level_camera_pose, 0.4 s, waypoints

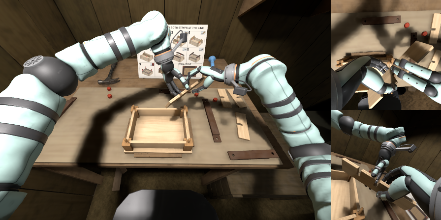R 95 273 335, -55 83 5, -62 -45 65, 24, tips 13 21 105, 20 59 105, 5 57 106. L 63 275 313, 64 42 -64, 30 -91 -30, 38, tips 14 -14 105, 20 -65 105, 6 -65 105. Base. Head 1 42. Camera 462, 0 77 63, 100 0 0
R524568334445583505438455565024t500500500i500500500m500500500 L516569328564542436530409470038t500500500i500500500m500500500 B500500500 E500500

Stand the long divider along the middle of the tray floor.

R523570334445583505438455565010t500507500i500491500m500490500 L516569328563542435529409470024t502475494i499513498m500512497 B501500500
